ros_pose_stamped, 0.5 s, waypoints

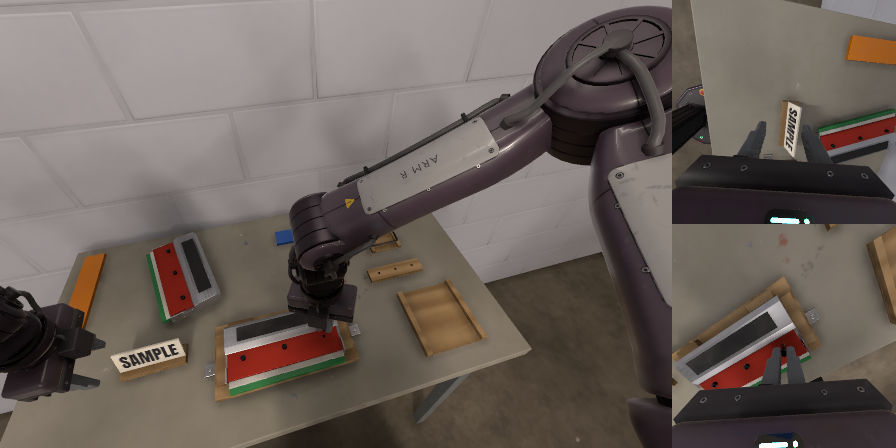R 394 -14 84, 0 0 -100, -30 -95 0, 8. L 351 368 124, 16 3 -99, 97 17 16, 50. Base. Camera 135 -6 628, 69 -8 -72, -11 -99 0
right_pose: {position: {x: 0.3941, y: -0.0140, z: 0.0843}, orientation: {x: -0.988, y: 0.151, z: 0.000, w: 0.001}}
right_gripper: {position: 0.0076}
left_pose: {position: {x: 0.3509, y: 0.3680, z: 0.1238}, orientation: {x: 0.643, y: 0.762, z: 0.060, w: 0.051}}
left_gripper: {position: 0.0501}
base: {forward: 0.0000, left: 0.0000, turn_left: 0.000}

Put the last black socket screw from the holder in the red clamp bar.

right_pose: {position: {x: 0.3922, y: -0.0107, z: 0.0783}, orientation: {x: -0.988, y: 0.152, z: 0.000, w: 0.003}}
right_gripper: {position: 0.0000}
left_pose: {position: {x: 0.3514, y: 0.3676, z: 0.1238}, orientation: {x: 0.644, y: 0.761, z: 0.058, w: 0.053}}
base: {forward: -0.0004, left: 0.0000, turn_left: 0.000}
